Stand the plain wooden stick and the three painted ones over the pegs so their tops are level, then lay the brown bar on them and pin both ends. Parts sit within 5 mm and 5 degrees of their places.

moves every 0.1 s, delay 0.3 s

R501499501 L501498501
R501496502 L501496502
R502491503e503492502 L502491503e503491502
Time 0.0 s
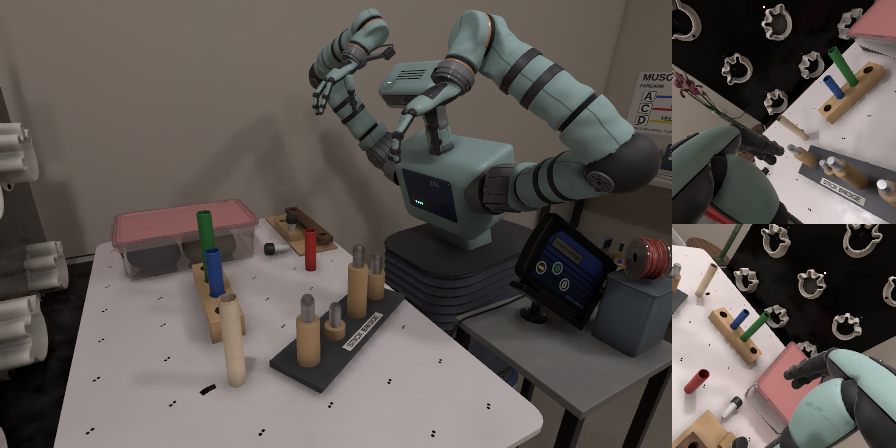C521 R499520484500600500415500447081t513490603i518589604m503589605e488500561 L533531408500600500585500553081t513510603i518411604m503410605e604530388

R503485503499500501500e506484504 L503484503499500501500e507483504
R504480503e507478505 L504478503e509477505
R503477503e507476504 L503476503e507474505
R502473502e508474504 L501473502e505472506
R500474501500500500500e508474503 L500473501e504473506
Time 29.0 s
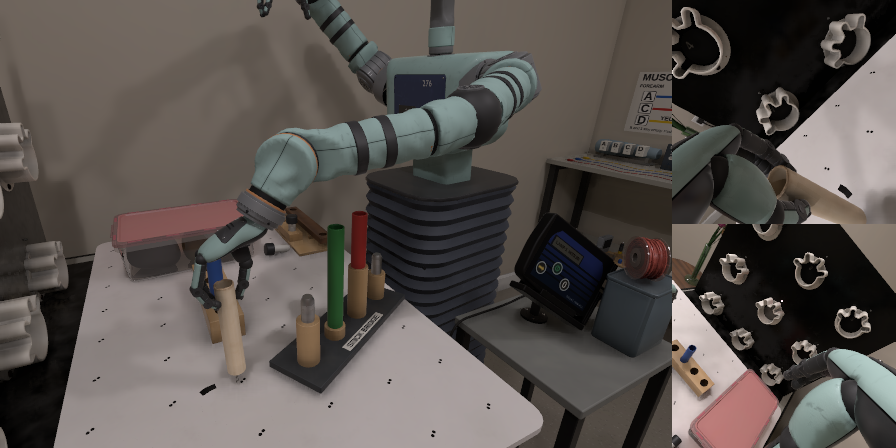C521 R471470477500600500415500447081t513490603i518589604m503589605e478443562 L462567360500600500585500553020t512477604i517443605m503445605e551513398

L513468531501511500500
L518483544500516500500
L523491548500518500500
L526494547501519499500
L529496545501519499500e527494492
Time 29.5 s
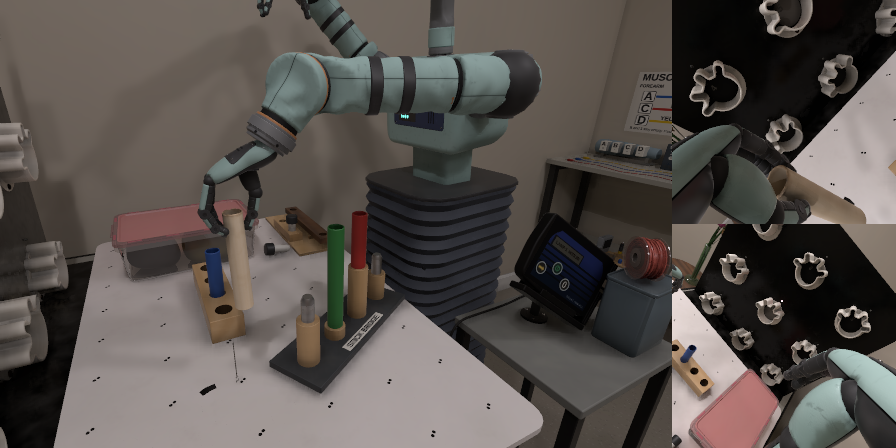C521 R471470477500600500415500447081t513490603i518589604m503589605e478443562 L467547373499600499592501539020t512477604i517443605m503445605e563503391

L531496544501519499500
L533497543501519499500
L535496541501519499500
L537496537501519499500
L540497534502519499500
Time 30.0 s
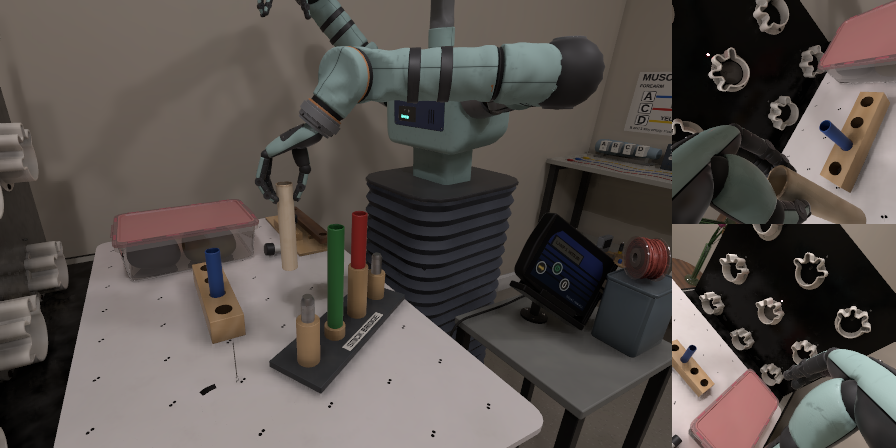C521 R471470477500600500415500447081t513490603i518589604m503589605e478443562 L480545395499600498600501508020t512477604i517443605m503445605e576500388

L543496528502518499500
L546496521501518499500
L547498514501518499500
L544501508501516499500
L531505505501512499500
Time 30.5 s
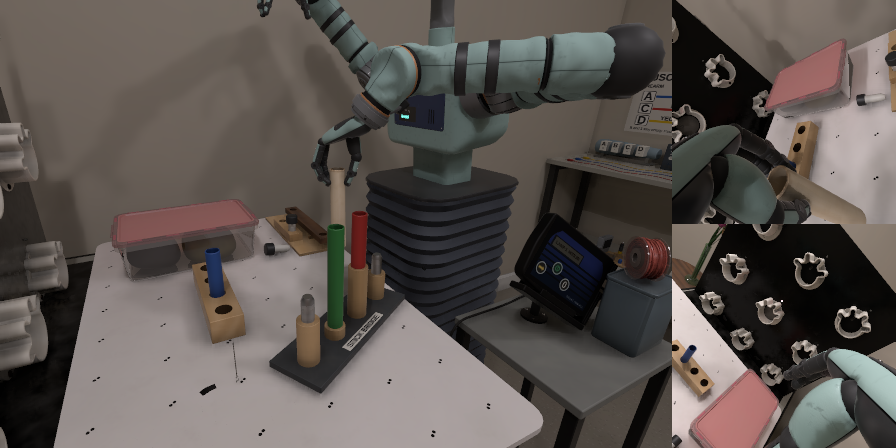C521 R471470477500600500415500447081t513490603i518589604m503589605e478443562 L505544414499600499596501471020t513477604i517443605m503445605e597495387

L518508503501507499500
L508506502
L502501501500501500500
L500499502
hold
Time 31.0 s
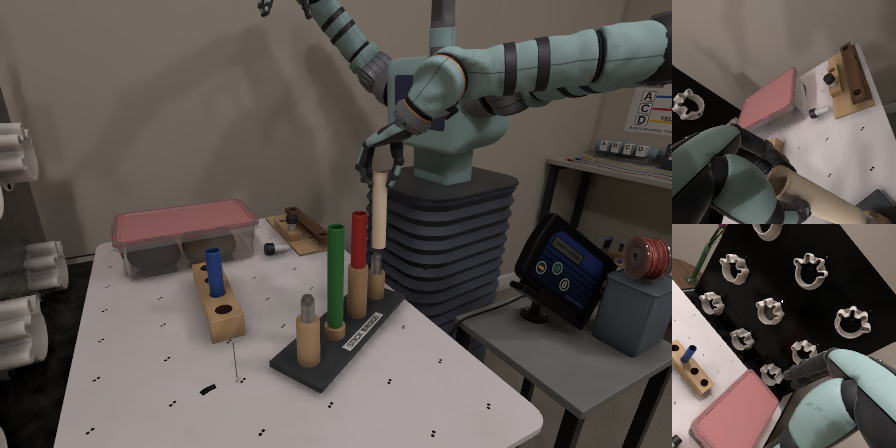C521 R471470477500600500415500447081t513490603i518589604m503589605e478443562 L519546416499600500589500454020t513477604i517443605m503445605e609492390

L501499501
L500501500502500501500
L500505499503500501500
L500507500501500501500
L500509501
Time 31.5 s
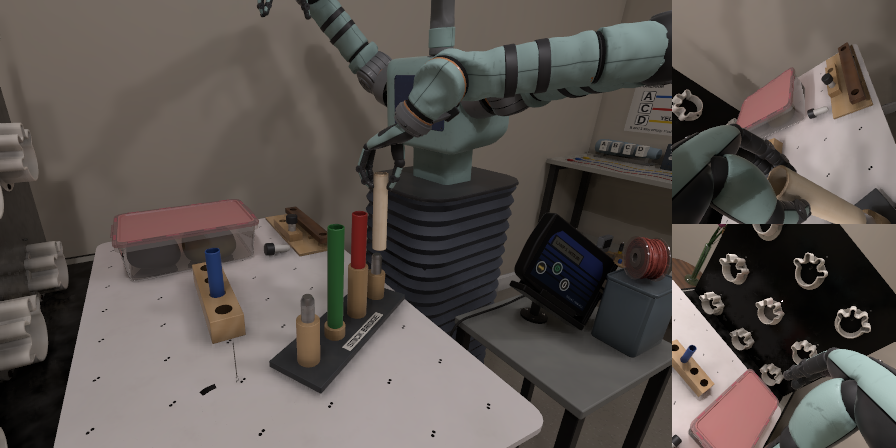C521 R471470477500600500415500447081t513490603i518589604m503589605e478443562 L519547416499600500588501453020t513477604i517443605m503445605e610492390

L500513502
L501517502
L501518501
L500516501
L501509501
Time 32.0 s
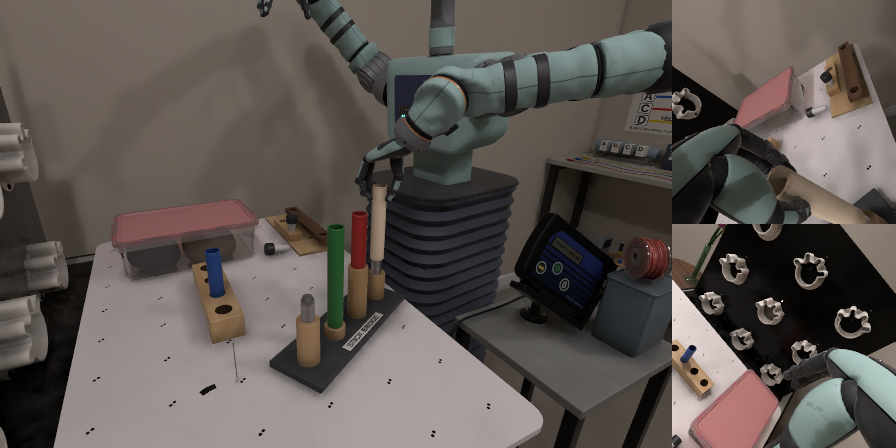C521 R471470477500600500415500447081t513490603i518589604m503589605e478443562 L519553416498600502588503453020t513477604i517443605m503445605e610494389

hold
L501499502
Lt500490498
Lt500492498i500507498m500502499
L500500501t500497500i500502500m500501500
L500501501t501500500i500499500m500499500
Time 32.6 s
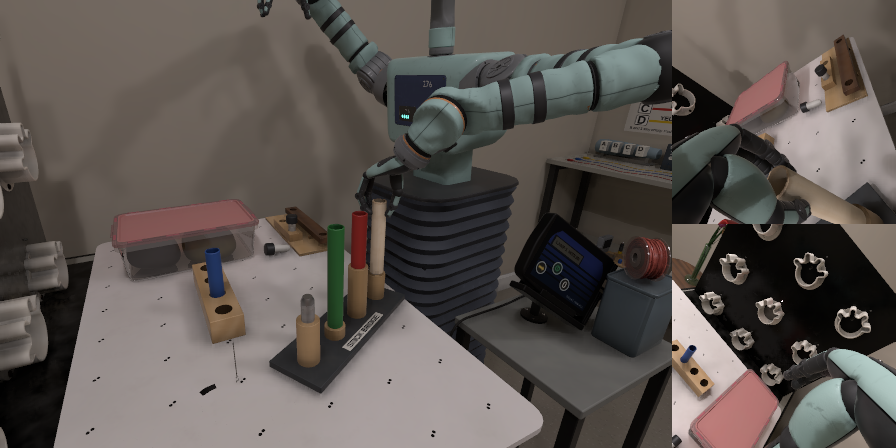C521 R471470477500600500415500447081t513490603i518589604m503589605e478443562 L519560416498600502588503453020t512477604i517443605m503445605e609498389

Lt501501500i500498500m500498500
Lt500501500i500498500m500498500
Lt500502500i500498500m500497500
Lt500506500i500495500m500494500
Lt500511500i500490500m500489500
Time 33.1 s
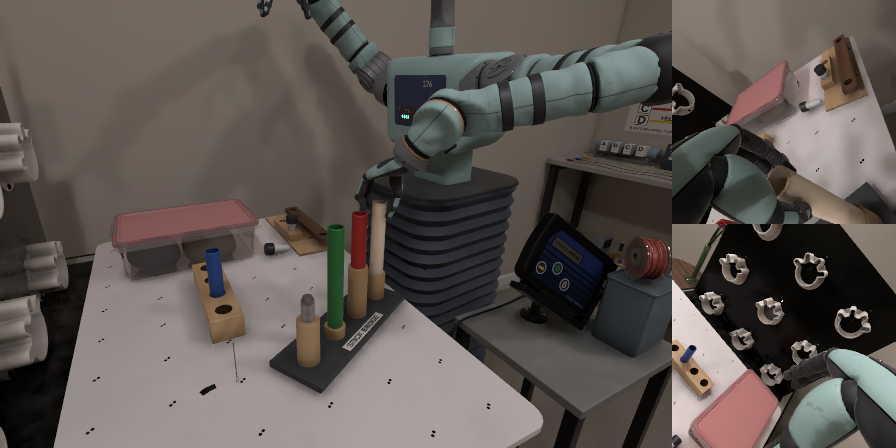C521 R471470477500600500415500447081t513490603i518589604m503589605e478443562 L519560416498600502588503453024t512479604i518441606m503443605e609498389

L500497501t500513500i500488500m500487500
L500488502
L499477501
L494467500500498500500
L485464499500495500500e491490499
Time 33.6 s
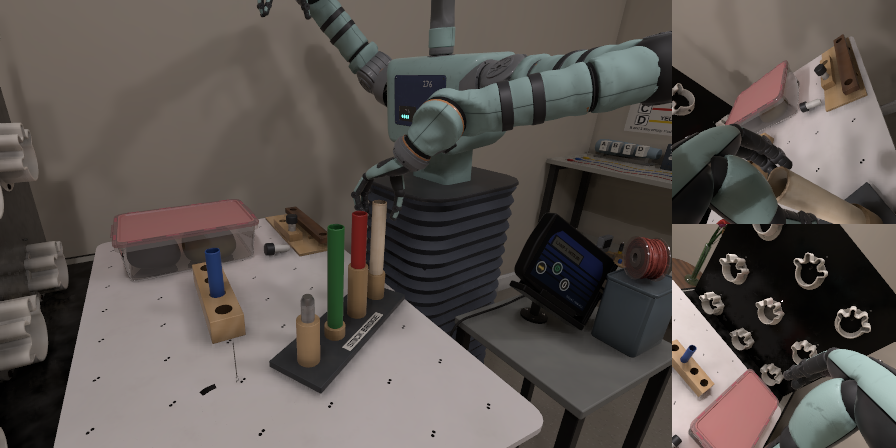C521 R471470477500600500415500447081t513490603i518589604m503589605e478443562 L519559416498600502588503453048t512490605i518430606m503431605e609498389

L470479498500491500500e474502495
L457497496500488500500e460513493
L451507494500486500500
L450508494499485500500
L451508495499485500500
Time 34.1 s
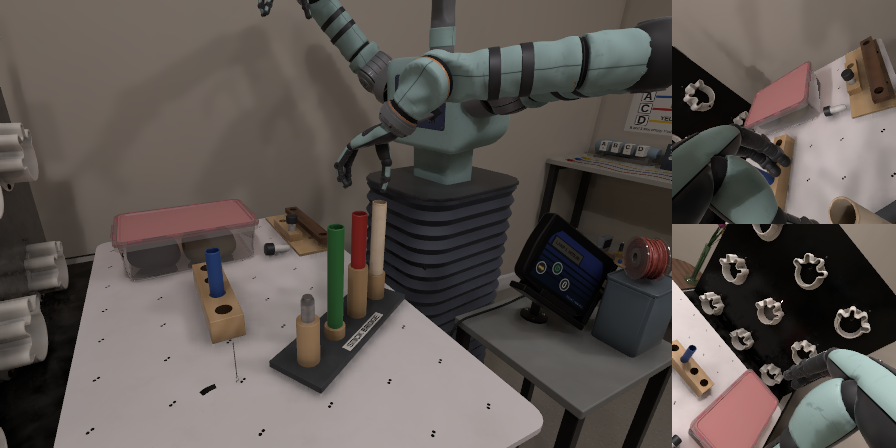C521 R471470477500600500415500447081t513490603i518589604m503589605e478443562 L506547414498600502594503465053t512494604i518428606m503428605e599496387

L452508495499485500500
L452508495499485501500
L452508495499485501500
L452509495499485500500
L451509495498486501500
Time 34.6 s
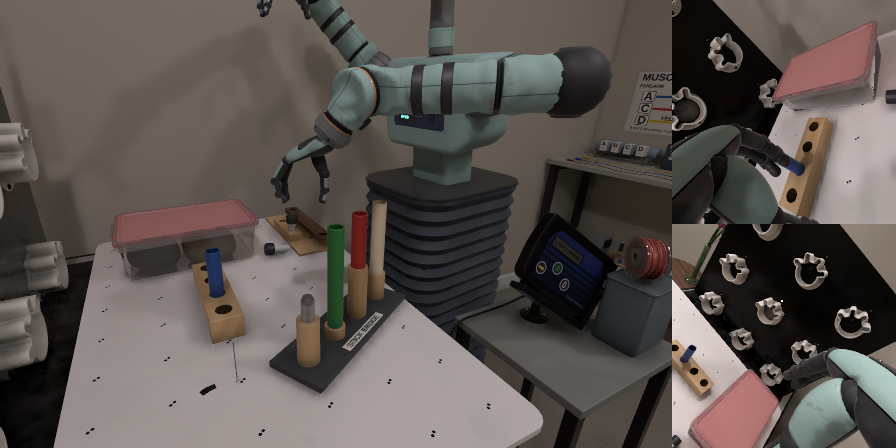C521 R471470477500600500415500447081t513490603i518589604m503589605e478443562 L479552409499600502600501492053t512494604i518428606m503428605e574504388

L451509494498486501500
L453510494499485501500
L458515496499487501500
L466520497498490501500
L481520498498493501500
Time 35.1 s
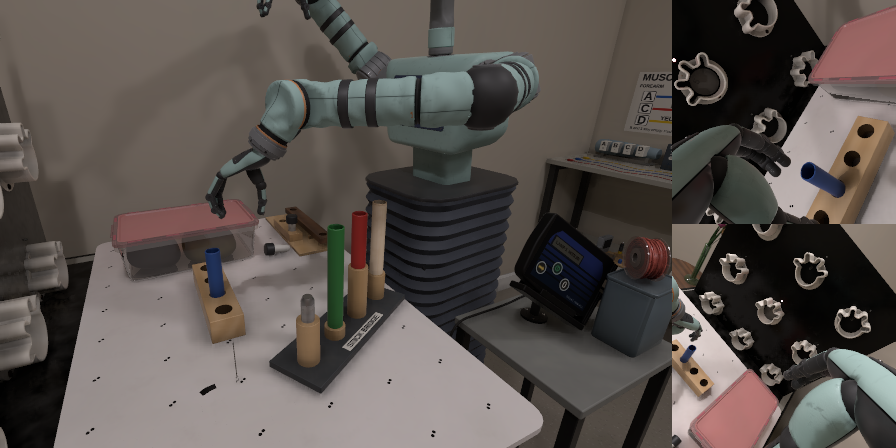C521 R471470477500600500415500447081t513490603i518589604m503589605e478443562 L452558405500600502598499520053t512494604i518428606m503428605e548509399

L493516499
L499509500
L502503500
L502500500
L501499501500500500500
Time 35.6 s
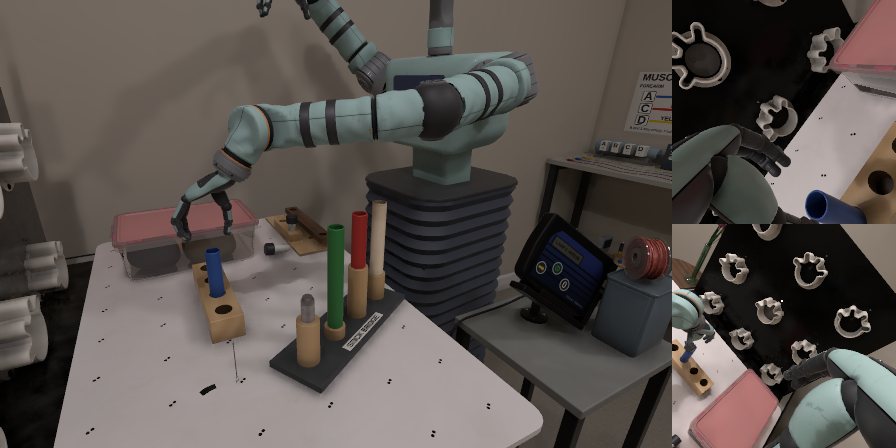C521 R471470477500600500415500447081t513490603i518589604m503589605e478443562 L442567404500600500596500530053t512494604i518428606m503428605e538514407

hold
L501498501
hold
hold
L502498500
hold
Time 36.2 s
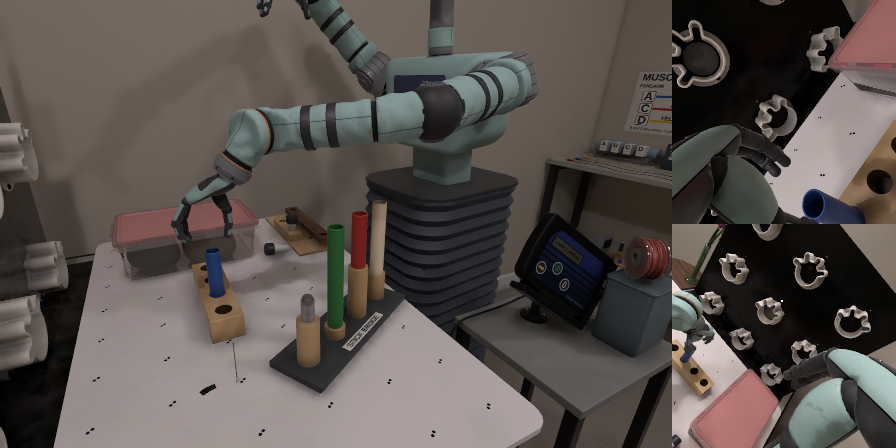C521 R471470477500600500415500447081t513490603i518589604m503589605e478443562 L442567403500600500596500530053t512494604i518428606m503428605e538514408

hold
hold
L503507501
L503515501
L503520501
L502522500
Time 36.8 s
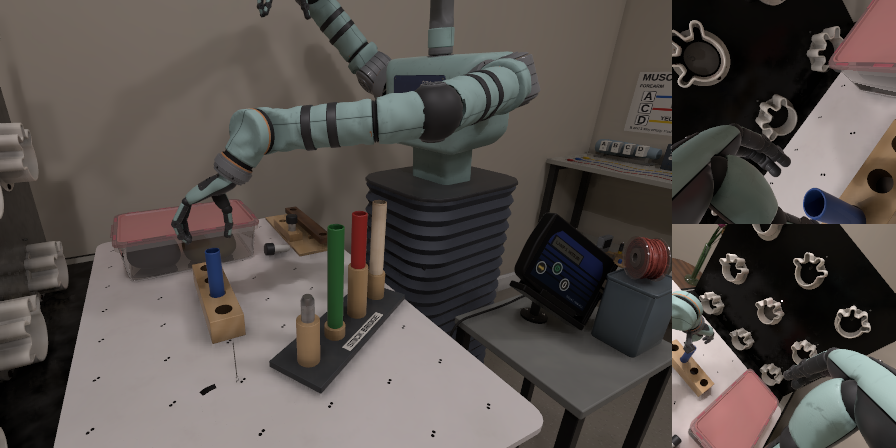C521 R471470477500600500415500447081t513490603i518589604m503589605e478443562 L442569403500600500596500530053t512494604i518428606m503428605e538515407

L501518501499500500500e495507507
L502513501
L502505501
hold
L501498501
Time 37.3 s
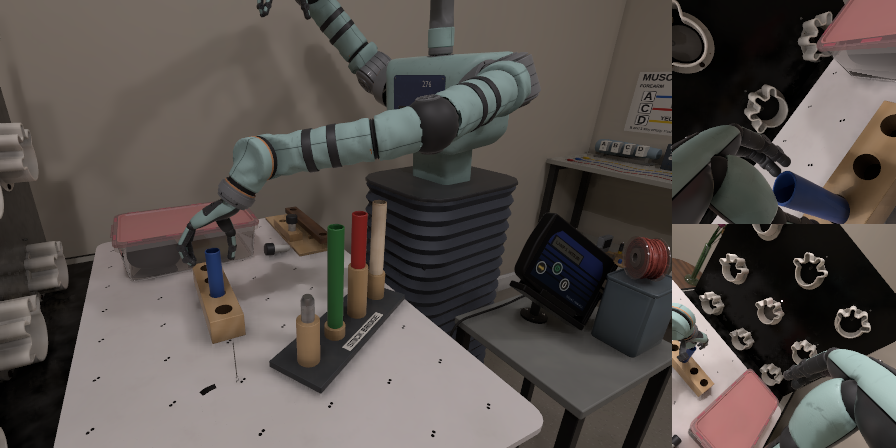C521 R471470477500600500415500447081t513490603i518589604m503589605e478443562 L443579403500600500596500530053t512494604i518428606m503428605e538520409

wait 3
Lt500493500i500505500m500505500
Lt500488500i500510500m500511500
Lt500487500i500511500m500512500
Lt500489500i500512500m500512500
Lt500490500i500513500m500512500
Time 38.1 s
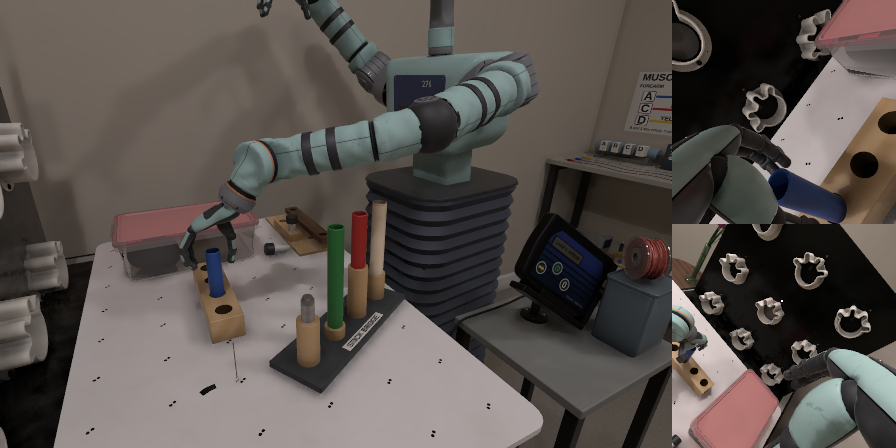C521 R471470477500600500415500447081t513490603i518589604m503589605e478443562 L443580403500600500596500530048t512491604i518430606m503430605e538520410

Lt500491500i500507500m500507500
Lt500502500i500501499m500505500
Lt501496498i500505498m501500499
Lt501491497i500508498m501501499
Lt501485496i499510498m500502499
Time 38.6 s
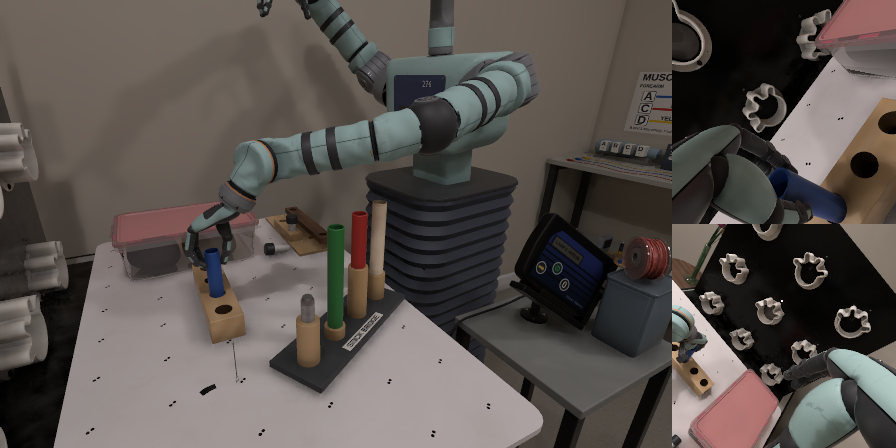C521 R471470477500600500415500447081t513490603i518589604m503589605e478443562 L443580403500600500596500530022t512479605i518444606m503446606e538520410

L501492501i499509498m500503499
L501481501t502487497
L503469500i500510497
L507458497
L515457490
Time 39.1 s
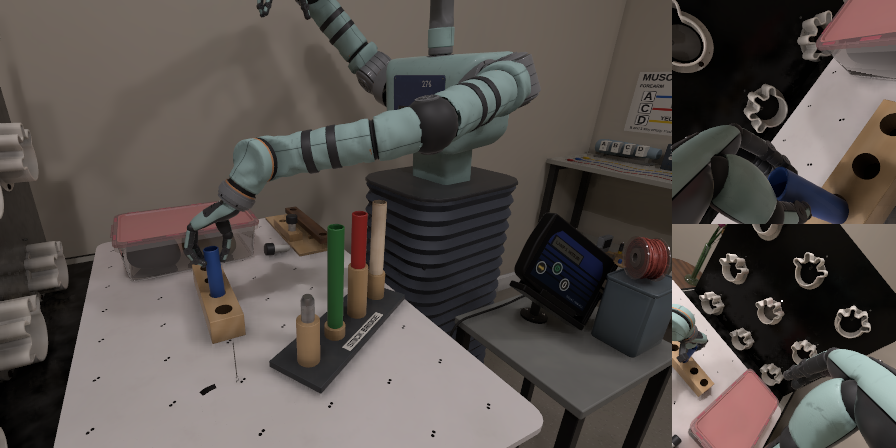C521 R471470477500600500415500447081t513490603i518589604m503589605e478443562 L442578403500600500595500530020t512478604i518445606m503446605e538519409

L527466480
L536475472
L539480469
L540481469
L540482469e536487482
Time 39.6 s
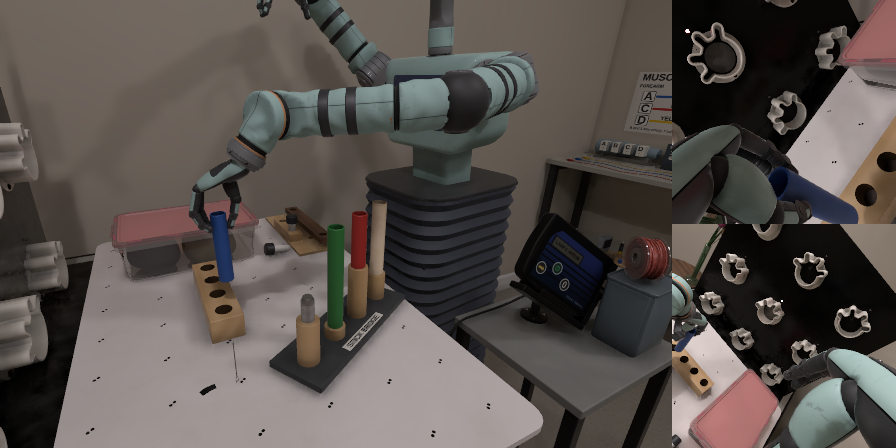C521 R471470477500600500415500447081t513490603i518589604m503589605e478443562 L453558395499600499595501530020t512478604i519445606m503446605e550509398

L540482469
L539481470
L538482471
L537485472
L530491477
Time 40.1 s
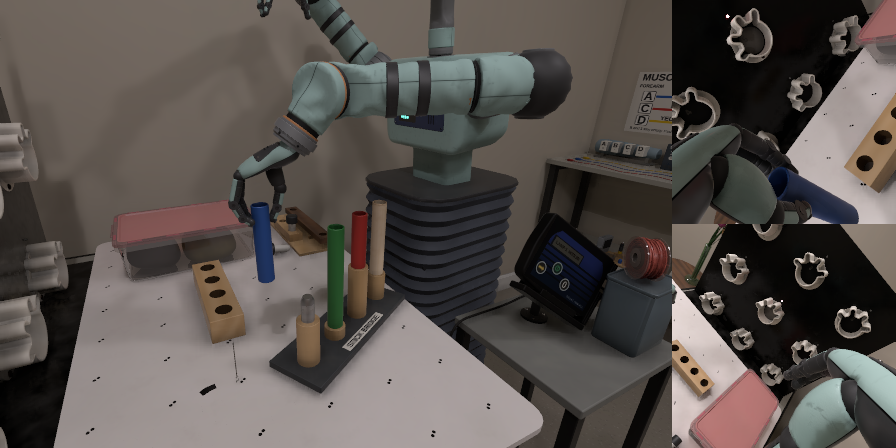C521 R471470477500600500415500447081t513490603i518589604m503589605e478443562 L475548378499600499596501530020t512478604i519445606m503446605e572502388

L519501486
L509505493
hold
L501499501500500499500
L501498502
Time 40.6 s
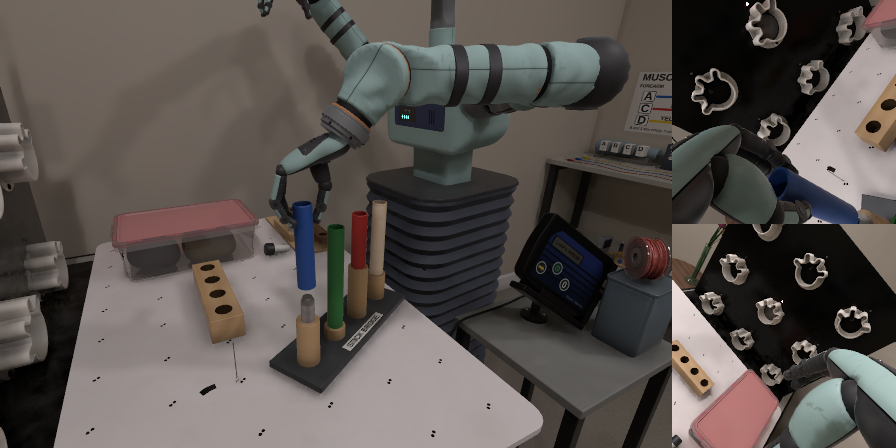C521 R471470477500600500415500447081t513490603i518589604m503589605e478443562 L488546368500600500596501529020t512478604i519445606m503446605e583500387

hold
L501499502500500501500
L501501503500500503500
L502505504501500504500
L501508503
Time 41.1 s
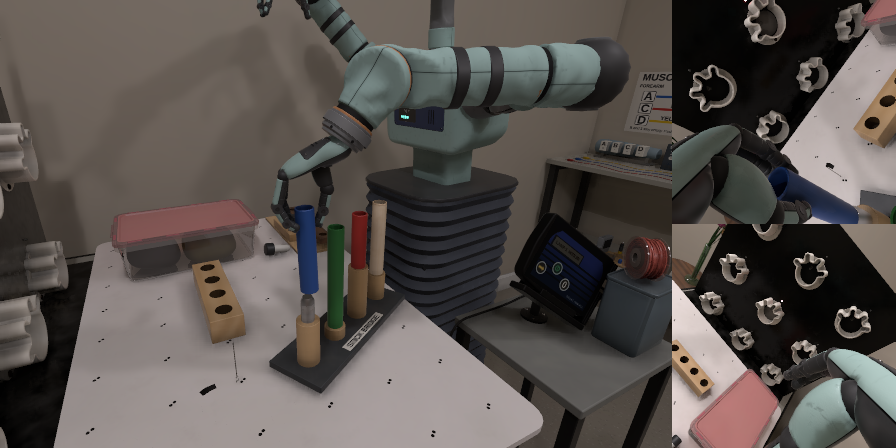C521 R471470477500600500415500447081t513490603i518589604m503589605e478443562 L489547368500600500596500530020t512478604i519445606m503446605e584500387

L500511502t503487497m500504499
L500515501
L500517501
L501517502
L501513502
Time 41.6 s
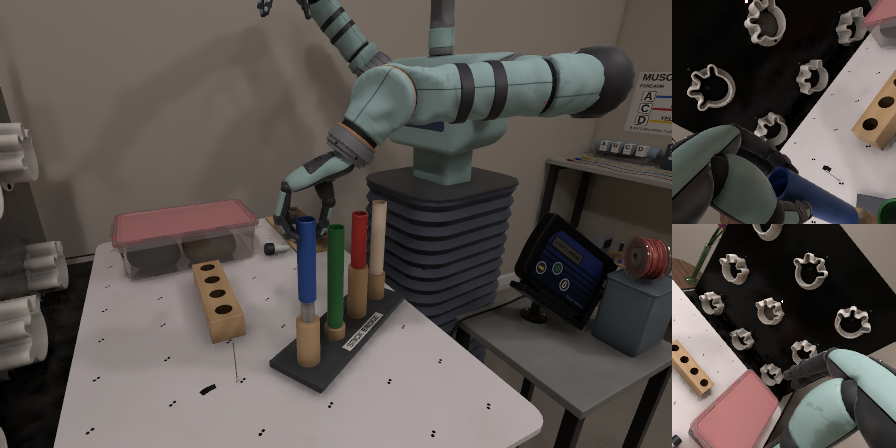C521 R471470477500600500415500447081t513490603i518589604m503589605e478443562 L489552368496600501595503530020t513478604i519445606m503446605e585502386

L501505502
hold
hold
L500498501
hold
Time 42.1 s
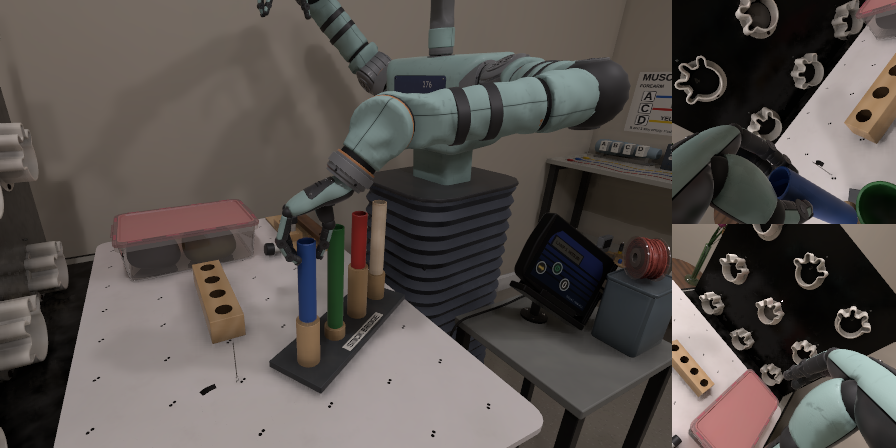C521 R471470477500600500415500447081t513490603i518589604m503589605e478443562 L489559368496600501595503530020t513478604i519445606m503447605e585506386

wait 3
L500498502
hold
L500498502
hold
hold
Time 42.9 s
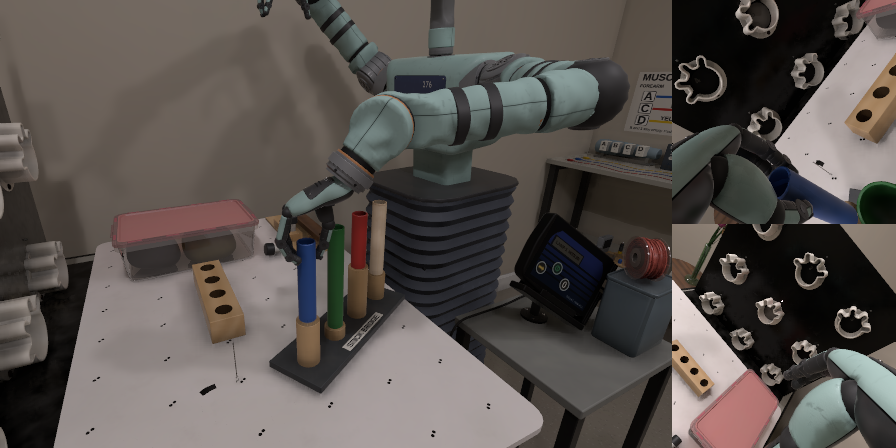C521 R471470477500600500415500447081t513490603i518589604m503589605e478443562 L488559368496600501595503530020t514478604i519445606m503447605e585506386

L500500502t501490498i499507498m500502499
L500501502t500497499i500502499m500501499
L501500501t500501500i500499500m500499500
Lt500501500i500499500m500499500
Lt500502500i500498500m500498500
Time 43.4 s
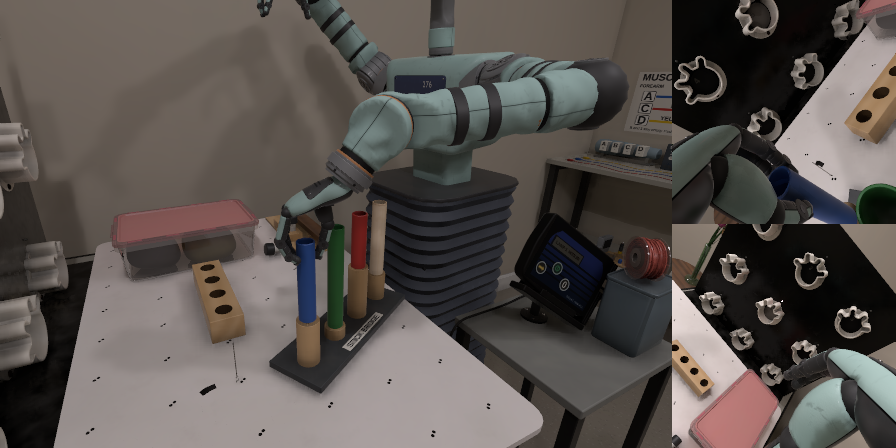C521 R471470477500600500415500447081t513490603i518589604m503589605e478443562 L488560369496600501595503530020t513479605i518445606m503447605e584507386

Lt500502500i500498500m500497500
Lt500505500i500493500m500493500
L500496502t500510500i500489500m500488500
L500486502t500512500i499487500m500486500
L500474503t500508500
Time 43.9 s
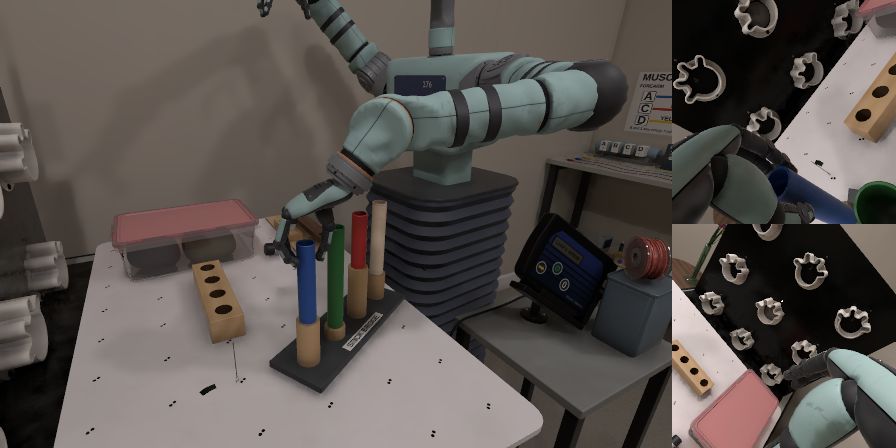C521 R471470477500600500415500447081t513490603i518589604m503589605e478443562 L488560368496600501595503530026t513482605i519442606m503443605e584507386

L496466511
L490467522499499500500
L484483535e484491502
L479501545500499499500e476498504
L478510549500498499500
